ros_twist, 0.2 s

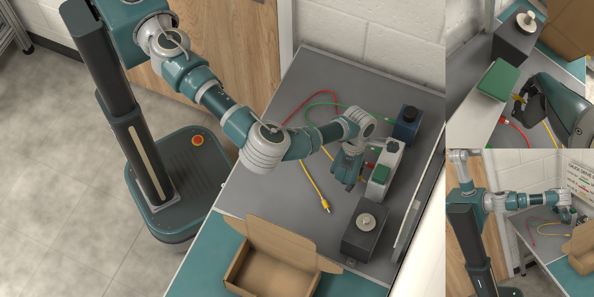R 389 -538 44, 27 8 -96, -80 -53 -27, 2, tips 20 34 107, 18 57 108, 6 46 62, -10 44 55, -22 43 50. Base. Camera -146 -1154 1845, 13 44 -89, 88 -46 -10

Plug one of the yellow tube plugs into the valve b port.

twist: {linear: {x: 0.003, y: -0.003, z: 0.000}, angular: {x: -0.05, y: -0.03, z: 0.11}}
gripper: {position: 0.000}
thumb: {thumb_x: 0.000, thumb_y: 0.000, thumb_z: 0.000}
index: {index_x: 0.000, index_y: 0.000, index_z: 0.000}
middle: {middle_x: 0.000, middle_y: 0.000, middle_z: 0.000}
ring: {ring_x: 0.000, ring_y: 0.000, ring_z: 0.000}
little: {little_x: 0.004, little_y: -0.005, little_z: 0.000}
cmd_vel: {linear: {x: 0.000, y: 0.000}, angular: {z: 0.00}}
